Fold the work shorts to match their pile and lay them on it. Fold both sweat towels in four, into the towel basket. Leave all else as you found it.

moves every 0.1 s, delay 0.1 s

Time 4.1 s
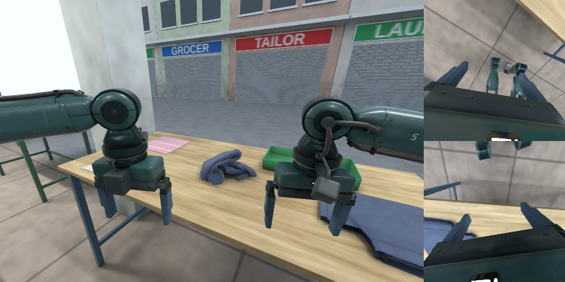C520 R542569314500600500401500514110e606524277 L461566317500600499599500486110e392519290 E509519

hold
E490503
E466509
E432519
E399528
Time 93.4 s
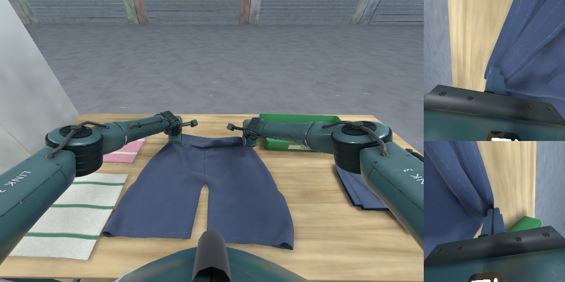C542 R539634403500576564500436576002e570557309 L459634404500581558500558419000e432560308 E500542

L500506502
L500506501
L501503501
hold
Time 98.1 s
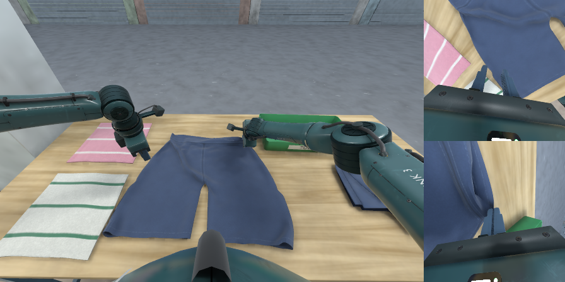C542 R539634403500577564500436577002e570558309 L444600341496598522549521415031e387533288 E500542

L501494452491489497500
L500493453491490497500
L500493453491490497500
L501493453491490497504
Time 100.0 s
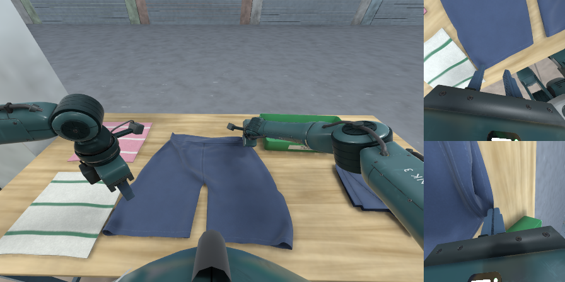C542 R539633403501576564501436576002e570557309 L444595306499600500570500429040e377532276 E500542

R501500500 B498493505
R501500500500501500500 B498493506
R501501500500502500500 B498492507
B498492508
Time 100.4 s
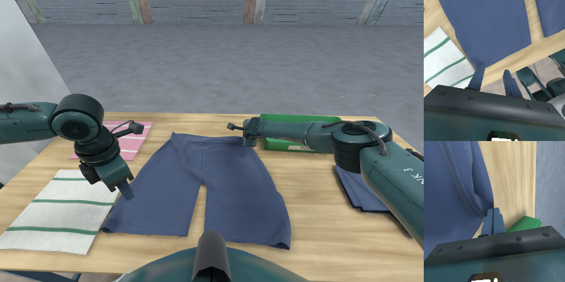C542 R540633403502576564502436576002e570557309 L444594306499600500570501429040e377532277 E500542

R501500500500502500500 B498491508
B497490508
R501500501500502500500 B497489509
R502501500500502500500 B497488510
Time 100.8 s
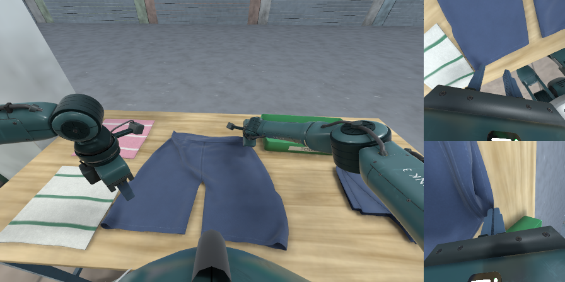C542 R540633403504576564504436576002e569557309 L444595306499600500570500429040e377532277 E500542

R501500500500502500500 B497487511
R502500500500502500500 B497487511
R502500500500502500500 B497487511
R501500500500503500500 B497486512
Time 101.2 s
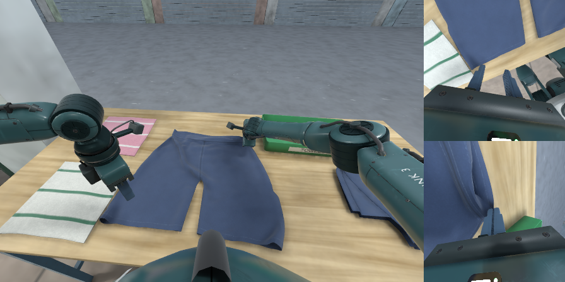C542 R540633403505576564507436576002e569557309 L444594306499600500570501429040e376532277 E500542

R501500500500503500500 B496485512
R502500500500503500500 B496485513
R502500500500502500500 B496485513
R501501500500502500500 B496484513
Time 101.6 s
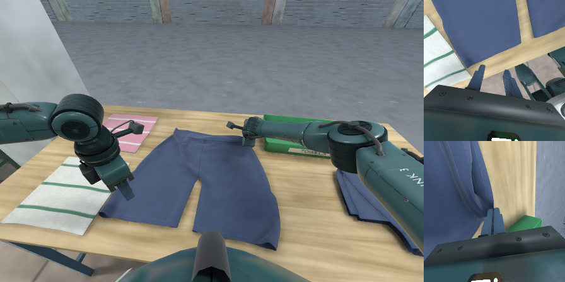C542 R541633403508576564510436576002e568557309 L444594306499600500570501429040e376532277 E500542

R501501501500503500500 B496484513
R502500500500503500500 B496484514
R502500500500503500500 B496484514
R502500500500503500500 B496483515
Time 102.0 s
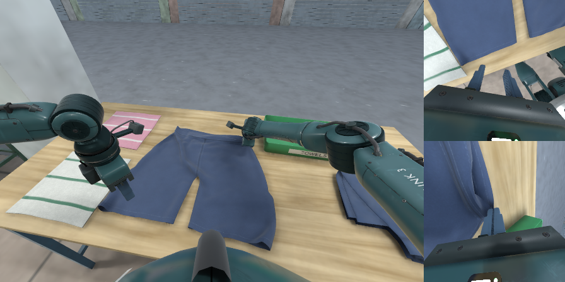C542 R542633403510577563513436576002e567558309 L444595306499600500570501429040e376532277 E500542

R502500500500503500500 B496482515
R502500500500503500500 B496482515
R501500500500503500500 B496483514
R502500500500503500500 B495483515
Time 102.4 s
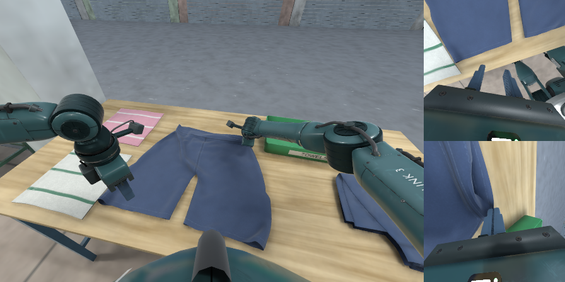C542 R542633403513577563516436575002e566558309 L444594306499600500570501429040e376532277 E500542

R502500500500503500500 B495483515
R502500500500503500500 B496483515
R502500500500503500500 B496483514
R501501500500503500500 B496483514
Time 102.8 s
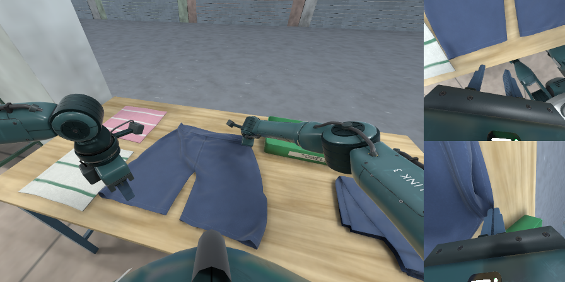C542 R543633403516577562519436574002e565558309 L444594306499600500570501429040e376532277 E500542

R501500499500503500500 B496482514
R502500499500503500500 B496483514
B496484514
R501500500500502499500 B496484514
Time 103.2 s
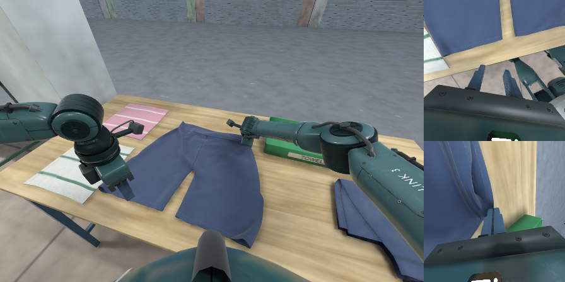C542 R544633403518577562522436573002e564558309 L444594306499600500570501429040e376532277 E500542

R501500500500503499500 B496484514
R502501500500503500500 B496484513
R502500500500503500500 B496485513
R501500499500503500500 B496486512
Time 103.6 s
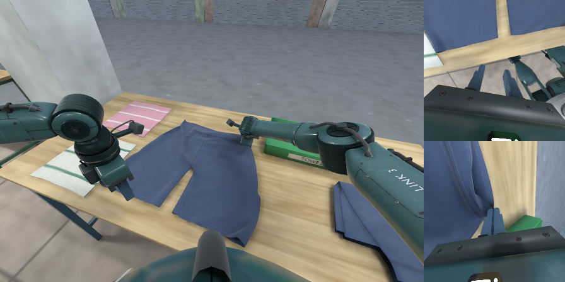C542 R544633403521577561525436572002e563559309 L444594306499600500570501429040e376532277 E500542

R501500499 B496486512
R501500500500502500500 B497486511
R502500500500502500500 B497487511
R501501500500502500500 B497488511
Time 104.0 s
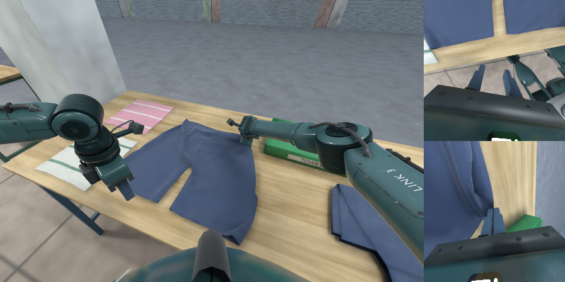C542 R545633403523577560527436572002e563559309 L444594306499600500570501429040e376532277 E500542

R501500500500502500500 B497489510
R501500500500502500500 B497489509
R501500500500502500500 B498490508
R501500499500502500500 B498490508
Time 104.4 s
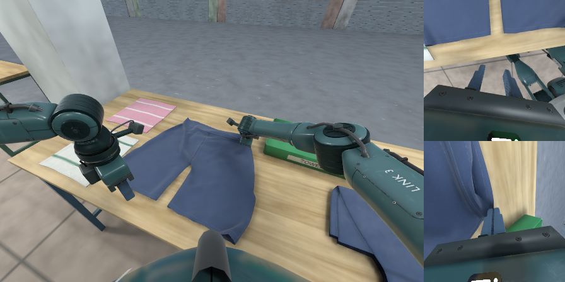C542 R545633402525577559529436571002e562559309 L444595306499600500570501429040e377532277 E500542

R501500500 B498491508
R501500500500501500500 B498492507
B498493506
R500500500500501500500 B498494505
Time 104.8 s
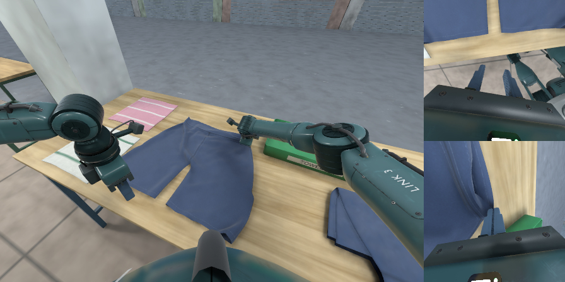C542 R546633402526577559531436570002e562559309 L444594306499600500570501429040e377532276 E500542

R501500500 B498494505
R501500500500501500500 B499495504
R501501500 B499496503
R500501500500501500500 B499497502
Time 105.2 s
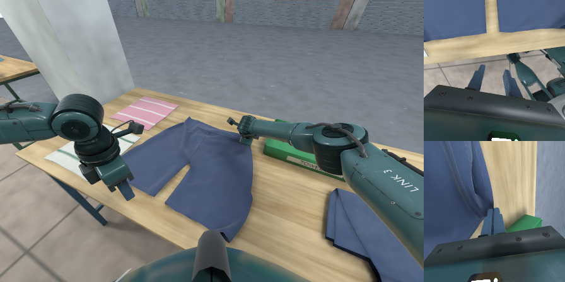C542 R546633402526577559532436570002e561559309 L444594306499600500570501429040e377532276 E500542

B499498502
hold
hold
hold
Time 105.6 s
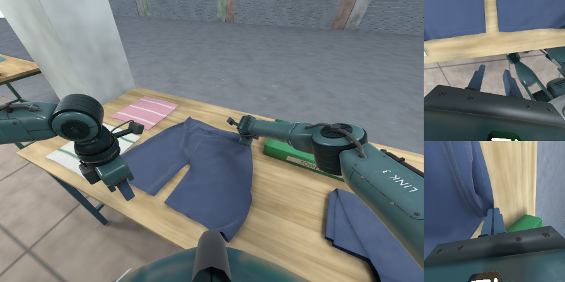C542 R546633402527577558532436570002e561559309 L444594306499600500570501429040e377532276 E500542

L509503499
L519506497501500501500
L531509496
L539511495501500501500
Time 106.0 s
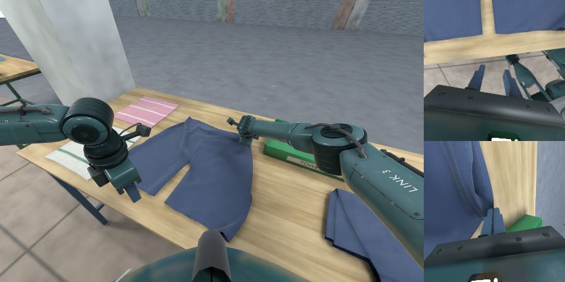C542 R546633402527577558532436570002e561559309 L449596306498600501570502429040e379532280 E500542

L543512495502500501500
L542512495502500501500e541501535
L543512495502500501500e544501533
L542512494501500501500e545503529
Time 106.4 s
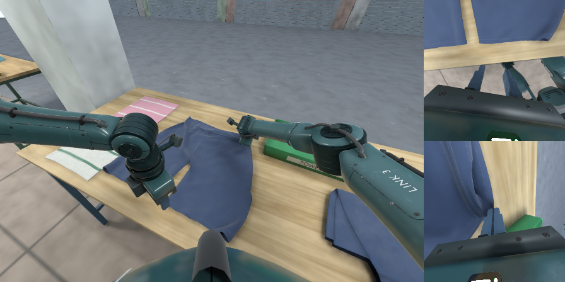C542 R546634402527577558532436570002e561560309 L467602304496600503570505429040e394532295 E500542

L542513494501500501500e545505525
L542513494502500501500
L543512495502500501500
L542512495502500501500
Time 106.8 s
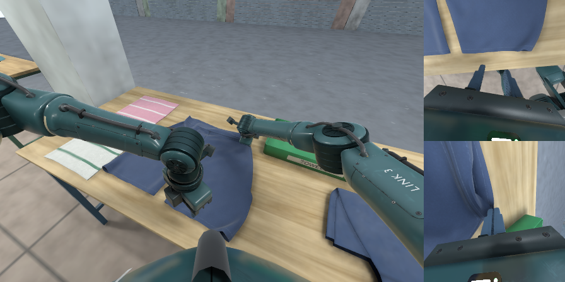C542 R546633402527577558532436570002e562559309 L485606301494600505570508429040e414533306 E500542

L541515494502501501500
L539518494502500501500
L536522494501499501500
L532527494501498501500
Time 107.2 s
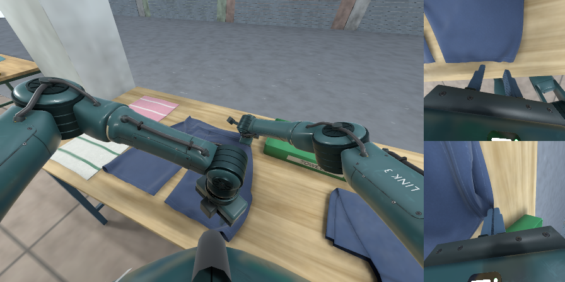C542 R546633402527577558532436570002e562559309 L502612299492599508570512430040e434538311 E500542

L527532495502498501500
L522535495502498500500e528519497
L514531496
L506523498
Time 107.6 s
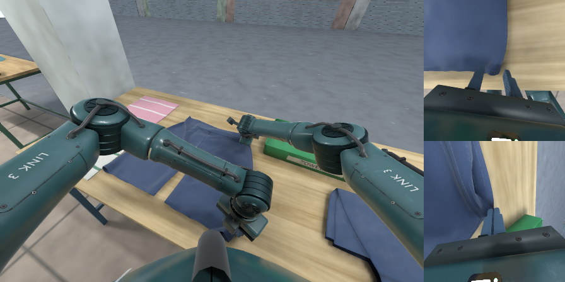C542 R546633402527577558532436570002e561559309 L513627297490599509572514432040e449547311 E500542

L502513500
hold
hold
hold
L499501500
